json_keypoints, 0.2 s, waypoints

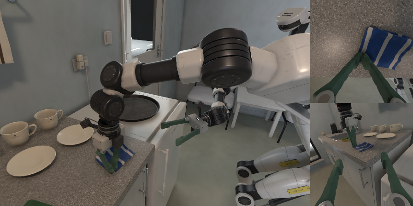R 527 357 960, 64 76 -10, 77 -64 0, 110. L 658 595 926, 3 -1 -100, -14 -99 0, 0. Camera 352 959 1412, 35 -82 -45, -91 -41 4
{"right": {"points": [450.7, 265.3, 972.5, 477.2, 398.6, 960.1, 577.1, 315.3, 960.2]}, "left": {"points": [654.7, 595.2, 1045.5, 657.0, 584.7, 925.5, 659.8, 604.5, 925.5]}}

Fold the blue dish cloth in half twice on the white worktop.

{"right": {"points": [451.3, 265.9, 972.2, 477.8, 399.2, 959.7, 577.7, 315.9, 959.8]}, "left": {"points": [655.1, 595.8, 1052.5, 657.1, 585.2, 932.6, 659.9, 605.0, 932.6]}}
